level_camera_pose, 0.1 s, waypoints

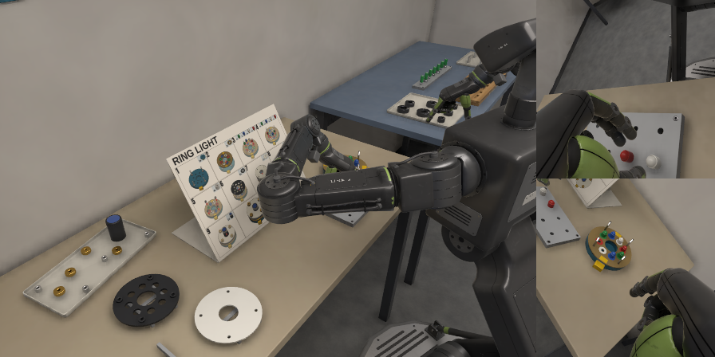R 555 574 1176, -1 100 -1, -98 -1 22, 72, tips 15 -12 123, 15 105 124, 7 44 75, -10 40 66, -21 39 60. L 192 695 971, 0 100 0, -100 0 4, 29, tips 15 -25 124, 23 -68 126, 6 -69 125, -10 -40 66, -21 -39 59. Base. Camera 1614, -1 55 83, 100 2 0
R639644544499600499402499522072t500500500i500500500m500500500r500500500l500500500 L548674493500600500400500504029t500500500i500500500m500500500r500500500l500500500 B500500500

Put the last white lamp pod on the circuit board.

R639644544499600499403499523072t501500500i500500501 L548678492500600500400500504029i500498500m500499500r500500499l499500500
